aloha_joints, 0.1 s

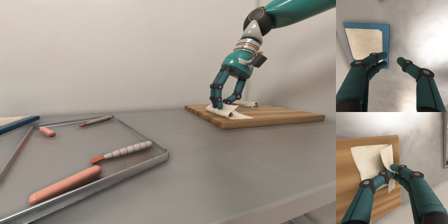R joints 130 94 -109 104 125 -63 -58, 499 -291 903, 5 39 -92, 12 91 39, 0, tips 0 -6 147, 12 5 148, -12 6 148. L joints 112 93 -75 114 96 -81 47, 507 311 935, 21 0 -98, -98 1 -21, 21, tips 0 20 145, 12 -19 147, -12 -18 147. Torso joints 381. Base. Head -18 12. Camera 184 -29 959, 93 -30 -21, -31 -95 0
[1.957, 1.619, -1.316, 1.992, 1.671, -1.414, 0.826, 0.17, 0.000, 0.020, 0.145, 0.012, -0.019, 0.147, -0.012, -0.018, 0.147, 2.274, 1.649, -1.905, 1.818, 2.186, -1.091, -1.012, 0.00, 0.000, -0.006, 0.147, 0.012, 0.005, 0.148, -0.012, 0.006, 0.148, 0.381, 0.000, 0.000, 0.000, -0.313, 0.209]

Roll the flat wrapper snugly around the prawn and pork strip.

[1.957, 1.619, -1.316, 1.993, 1.670, -1.414, 0.826, 0.17, 0.000, 0.019, 0.146, 0.012, -0.019, 0.147, -0.012, -0.018, 0.147, 2.287, 1.645, -1.907, 1.826, 2.157, -1.106, -0.984, 0.00, 0.000, 0.003, 0.142, 0.012, -0.003, 0.144, -0.012, -0.003, 0.144, 0.381, 0.000, 0.000, 0.000, -0.312, 0.209]
